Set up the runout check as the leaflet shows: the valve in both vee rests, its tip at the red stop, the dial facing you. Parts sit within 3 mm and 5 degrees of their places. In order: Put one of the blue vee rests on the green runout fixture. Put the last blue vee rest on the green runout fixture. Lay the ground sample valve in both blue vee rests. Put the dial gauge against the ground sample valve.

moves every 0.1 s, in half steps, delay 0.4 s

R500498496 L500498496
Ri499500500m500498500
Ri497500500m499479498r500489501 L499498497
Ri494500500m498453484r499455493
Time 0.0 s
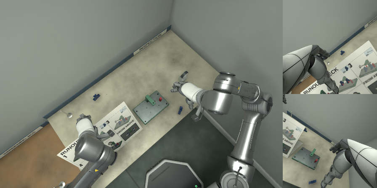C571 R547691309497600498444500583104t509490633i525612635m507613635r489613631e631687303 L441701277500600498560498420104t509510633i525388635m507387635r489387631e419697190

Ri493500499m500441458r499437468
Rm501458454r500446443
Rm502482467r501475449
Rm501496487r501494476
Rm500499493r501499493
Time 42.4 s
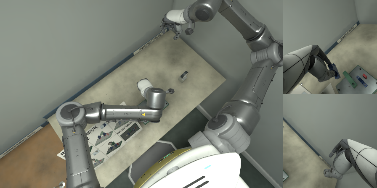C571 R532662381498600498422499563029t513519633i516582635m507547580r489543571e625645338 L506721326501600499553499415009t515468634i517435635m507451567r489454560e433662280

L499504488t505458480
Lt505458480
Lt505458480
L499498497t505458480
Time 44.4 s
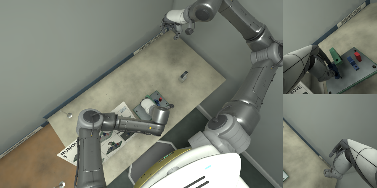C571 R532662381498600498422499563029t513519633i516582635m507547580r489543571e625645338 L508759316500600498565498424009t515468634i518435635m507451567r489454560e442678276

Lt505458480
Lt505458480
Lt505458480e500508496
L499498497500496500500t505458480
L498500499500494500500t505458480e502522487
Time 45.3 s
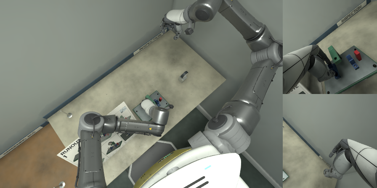C571 R533662381498600498422499563029t513519633i516582635m507547580r489543571e625645338 L508760317501600498567498425009t515468634i518435635m507451567r489454560e442681274

Lt505458480
Lt505458480
Lt505458480
Lt505458480
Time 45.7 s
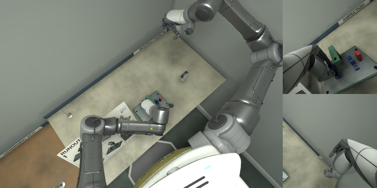C571 R532662381498600498422499563029t513519633i516582635m507547580r489543571e625645338 L508760317501600498568498427009t515468634i518435635m507451567r489454560e442685273

Lt505458480
Lt505458480e501508494
L500500496t505458480i508540477
L500504496t505458480e502520487
L500506496t505458480
L499508497t505458480
L499510497t505458480e502512492
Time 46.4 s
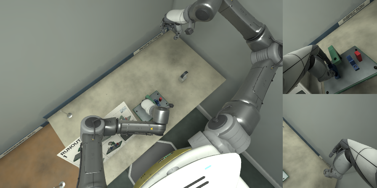C571 R532662381498600498422499563029t513519633i516582635m507547580r489543571e625645338 L508761317501600498568498427009t515468634i517435635m507451567r489454560e442686272

L499510497t505458480
L499508497t505458480e503520486
L499504497t505458480
L499504497t505458480e503520486
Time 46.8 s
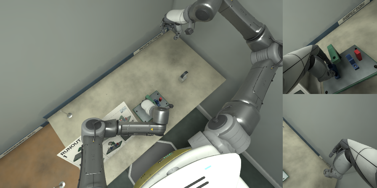C571 R533662381498600498422499563029t513519633i516582635m507547580r489543571e625645338 L508763316501600498568498427009t515468634i517435635m507451567r489454560e443689270

L499502497t505458480
Lt505458480
Lt505458480
Lt505458480
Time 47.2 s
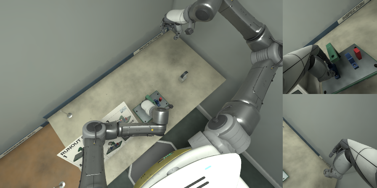C571 R533662380498600498422499563029t513519633i516582635m507547580r489543571e625645338 L508764317501600498568498427009t515468634i517435635m507451567r489454560e443693267

Lt505458480
Lt505458480
Lt503467487i506531485
Lt501488497i502511496
Lt500501500i500499500
hold
Li500499500
L499500497t500500499
Lt500502500i500498500
Lt499505500i499493500m500502503r500501503
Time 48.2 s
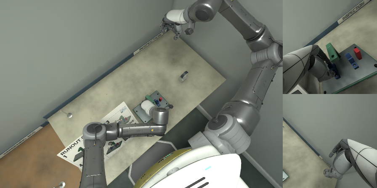C571 R532662381498600498422499563029t513519633i516582635m507547580r489543571e624645338 L508764317501600498568498427012t515470634i517434635m507451567r489454560e443694266

Lt499508500i499489500m500501505r500501506
Lt499508500i500488500m500501508r500501506
Lt499505500i500492500m500501508r500501506
Lt500501500m500500506r500501505
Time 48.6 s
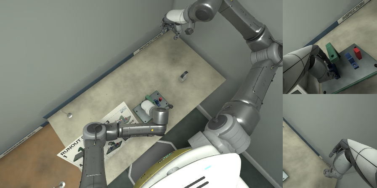C571 R532662381498600498422499563029t513519633i516582635m507547580r489543571e625645338 L508765317501600498568498427016t515473634i517431635m507452568r489454561e443694266

Lm500500504r500501504
L499496497
Lm500500502
hold
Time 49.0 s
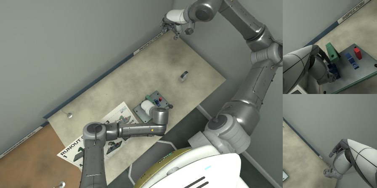C571 R532662381498600498422499563029t513519633i516582635m507547580r489543571e625645338 L508765317501600498568498427028t514480634i516419635m507453577r489456569e443694266

hold
hold
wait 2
L501482498
L501462498
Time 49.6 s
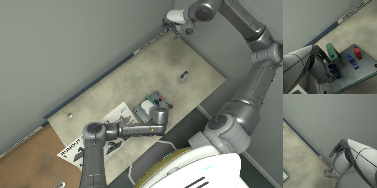C571 R533662381498600498422499563029t513519633i516582635m507547580r489543571e625645338 L508764317501600498568498427028t514480634i516419635m507453580r489456571e443694266

L502442496
L502430496e492474516
L501422498
L501420498500500500500
L498420504500502500500e488456525
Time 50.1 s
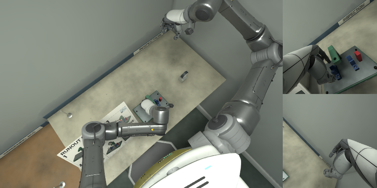C571 R532662381498600498422499563029t513519633i516582635m507547580r489543571e625645338 L508756317501600498568498427028t514480634i516419635m507453580r489456571e442692267

L495420511500506500500e484426541
L491424522500512500500e481398548
L490426531500514500500e480384546
L488426539499516502500e480388537
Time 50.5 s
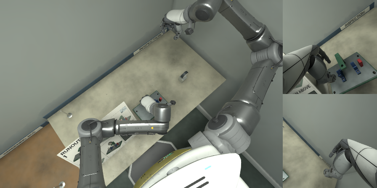C571 R533662381498600498422499563029t513519633i516582635m507547580r489543571e625645338 L508741317501600498568498426028t514480634i516419635m507453580r489456571e439685271

L487428540499518502500
L485428539500518500500e477434511
L486428538501518498500
L489430537501518498500
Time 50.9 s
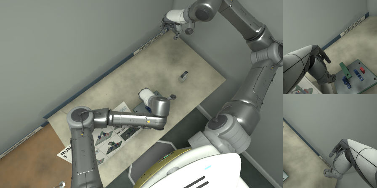C571 R532662381498600498422499563029t513519633i516582635m507547580r489543571e625645338 L506726324500600498560498420028t514480634i516419635m507453580r489456571e435663280

L489432537500518500500
L492444530500514500500
L494460522500510500500e493468501
L497478510
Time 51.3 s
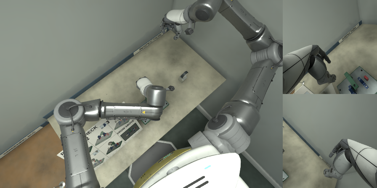C571 R532662381498600498422499563029t513519633i516582635m507547580r489543571e625645338 L503711332500600498549498413028t514480634i516419635m507453580r489456571e430651282

hold
hold
hold
hold
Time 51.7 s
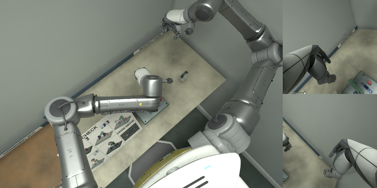C571 R533662381498600498422499563029t513519633i516582635m507547580r489543571e625645338 L502702338500600498542498409028t514480634i516419635m507453580r489456571e428644282

hold
L499500497
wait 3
L482494496501502498500
L460488496502502496500
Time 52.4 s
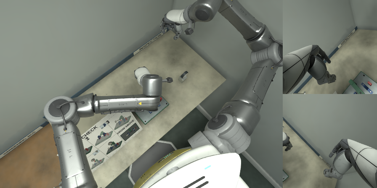C571 R532662381498600498422499563029t513519633i516582635m507547580r489543571e625645338 L502703338500600498542498409028t514480634i516419635m507453580r489456571e428644282

L436480495504504493500
L420476494503506490500e424488456
L411474495503506490500
L407474495503506490500
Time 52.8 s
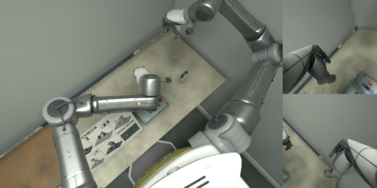C571 R533662381498600498422499563029t513519633i516582635m507547580r489543571e625645338 L498702338501600498541498409028t514480634i516419635m507453580r489456571e424644280

L409474495504506491500
L409474495504506491500e427486431
L407474495503506490500
L405474494503506490500
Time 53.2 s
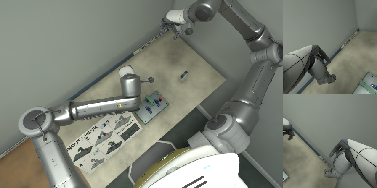C571 R532662381498600498422499563029t513519633i516582635m507547580r489543571e625645338 L478696337509600501537497407028t514480634i516419635m507453580r489456571e407642268

L407474495503506490500
L409472495504506491500
L411472496504506491500
L411476495503506490500e465480436
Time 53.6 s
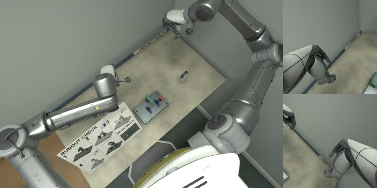C571 R533662381497600498422499563029t513519633i516582635m507547580r489543571e625645338 L461691337515599502533497405028t514480634i516419635m507453580r489456571e392639253

L409484491503506490500
L410490485504504491500
L413506477504502491500
L416518472503500488500
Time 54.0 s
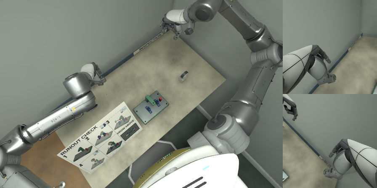C571 R532662381498600498422499563029t513519633i516582635m507547580r489543571e625645338 L443686337521598503528497404028t514480634i516419635m507453580r489456571e383636238

L418530467503500488500
L418538462503498488500e483512438
L422542460504498487500
L422542460504498487500
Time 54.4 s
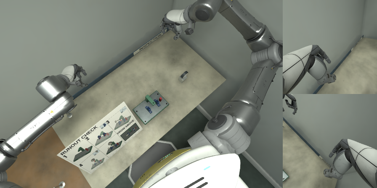C571 R532662381498600498422499563029t513519633i516582635m507547580r489543571e625645338 L422688332530595506525498403028t514480634i516419635m507453580r489456571e377636224

L422540464503498488500
L423540467503498488500
L425540466502500487500
L425540463502500487500
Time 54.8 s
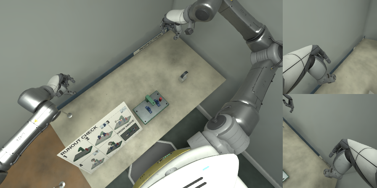C571 R532662381498600498422499563029t513519633i516582635m507547580r489543571e625645338 L408696326537592508526498403028t514480634i516419635m507453580r489456571e374639210

L422538464503498488500
L422538464503498488500
L423538462503498490500
L428538465503498490500
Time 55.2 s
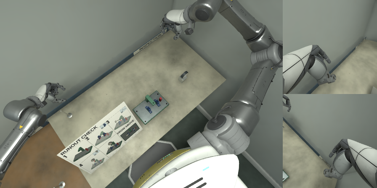C571 R532662381498600498422499563029t513519633i516582635m507547580r489543571e625645338 L390705318547588511526498404028t514480634i516419635m507453580r489456571e373640202

L443532472503498490500
L459522480e504526506
L479512488501500498500
hold
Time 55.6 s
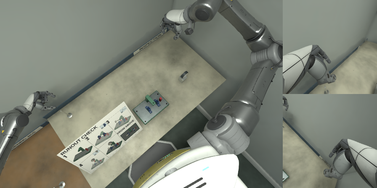C571 R532662380498600498422499563029t513519633i516582635m507547580r489543571e625645338 L375713311554583514528498404028t514480634i516419635m507453580r489456571e373647197

hold
L501496498
L501500498
L501510498
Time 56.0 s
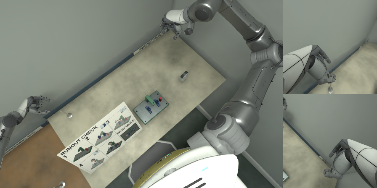C571 R532662380498600498422499563029t513519633i516582635m507547580r489543571e625645338 L371716309555582514528498404028t514480634i516419635m507453580r489456571e374650197

L501522498
L504538497
L504552497
L504558497
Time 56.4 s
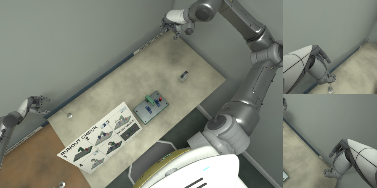C571 R532662380498600498422499563029t513519633i516582635m507547580r489543571e625645338 L371717309555582514528498404028t514480634i516419635m507453580r489456571e374651197

L502558496500500500500e510534520
L502558496
L501556498
L501548498
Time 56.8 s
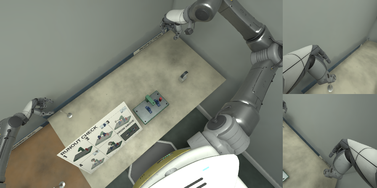C571 R532662380498600498422499563029t513519633i516582635m507547580r489543571e625645338 L371727309555582514528498404028t514480634i516419635m507453580r489456571e375657199

L501532498
L502516496
hold
hold
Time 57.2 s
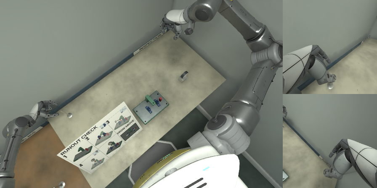C571 R532662381498600498422499563029t513519633i516582635m507547580r489543571e625645338 L371739310556582514528497404028t514480634i516419635m507453580r489456571e377664202

hold
hold
hold
hold
L503496499
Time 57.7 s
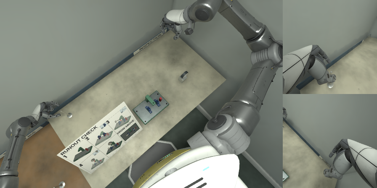C571 R532662381498600498422499563029t513519633i516582635m507547580r489543571e625645338 L371741309555582514528497404028t514480634i516419635m507453580r489456571e378666203

hold
L501498498
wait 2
L501506498t501497500i500503500
L502514496t501494500i500506500
L502524496t502491500i500509500
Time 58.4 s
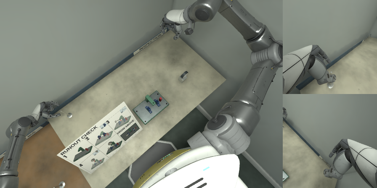C571 R532662380498600498422499563029t513519633i516582635m507547580r489543571e625645338 L371741310555582514528497404028t514480634i516419635m507453580r489456571e378666203

L502532496t500496500i500504500
L504536497t501483496i502517496m500500497r500500498
L504536497t500501500i500501500m499500500r500500501
L502536496t500500501i499501501m500500501r500500501e510524520
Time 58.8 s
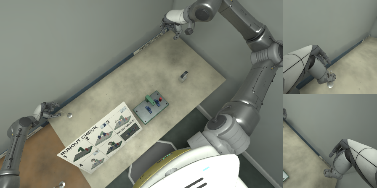C571 R532662380498600498422499563029t513519633i516582635m507547580r489543571e625645338 L371745309555582514528497404017t515473634i517425635m507453580r489456571e379668203

L500538496t500494499i501506499m500500501r499500500
L502536496t499502501i499499501m500500501r499500500
L502534496t500501500i499498500r500501500
L501526498t499505501r501500501
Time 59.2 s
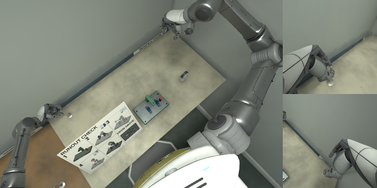C571 R532662380498600498422499563029t513519633i516582635m507547580r489543571e625645338 L372752309555582514528497404011t515469633i517430635m506453580r489456571e381673206

L500518500
L500508500
hold
hold
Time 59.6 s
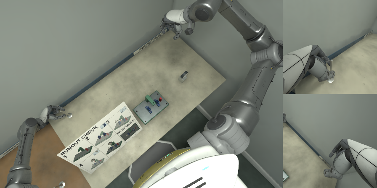C571 R532662381498600498422499563029t513519633i516582635m507547580r489543571e625645338 L372759309556582514528497404011t515469634i516430635m507453581r489457571e384678208

hold
L500498496t500497500i500502500
L497498496t500496500i500503500
Lt500499500i500501500
Lt501491498i502509498m500500498r500500498
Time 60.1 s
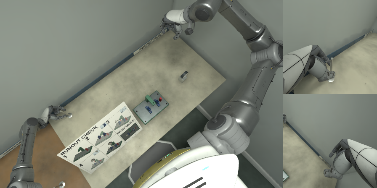C571 R532662380498600498422499563029t513519633i516582635m507547580r489543571e625645338 L371761309555582514528497404012t515469634i516430635m507453581r490456572e384679209

Lt500500501i500500501m500500499r499500500
Lt500497499i500503499
Lt501486495i502513495m500500498r500500498
Lt500501500i500499500m500500501r501500500
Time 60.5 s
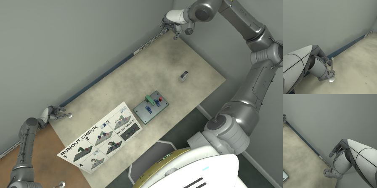C571 R532662381498600498422499563029t513519633i516582635m507547580r489543571e625645338 L371761309555582514528497404003t516463633i518436634m507453580r490456571e384679209

Lt499505502i499494502
Lt500492497i501508497m500500501r499500500
Lt503472488i505527488m500500496r499500497
L502498496t505460479i508538479m500500496r500500497
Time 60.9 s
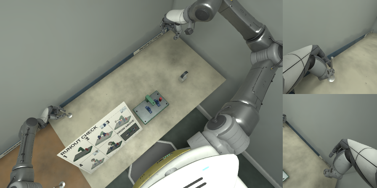C571 R532662381498600498422499563029t513519633i516582635m507547580r489543571e625645338 L371761309555582514528497404000t517461633i518438634m507453579r490456570e384679209

Lt504464481i507533481r500500497
Lt504464481m500500497r500500497
Lt504464480i507533480m500500497r500500497
Lt504464480m500500497r500499497
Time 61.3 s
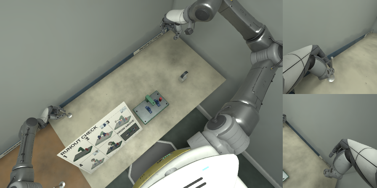C571 R532662381498600498422499563029t513519633i516582635m507547580r489543571e625645338 L371761309555582514528497404000t517458632i518441633m507453577r489456568e384679209

Lt504464480m500500497r500499497
L501496498t504465481m500500497r500499497
L501486498t504465481m500500497r500499497
L502472496t504465480m500500497
